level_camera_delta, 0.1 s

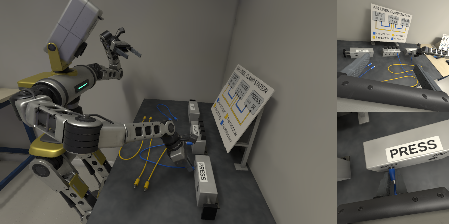R 115 532 550, 53 84 -3, -6 0 -100, 14. L -190 180 1030, 81 38 -45, -45 -8 -89, 110. Base. Camera 581, 2 45 89, 100 -5 0

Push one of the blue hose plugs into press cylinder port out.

R510499500500500498487 L501500500500500500500 B500500500
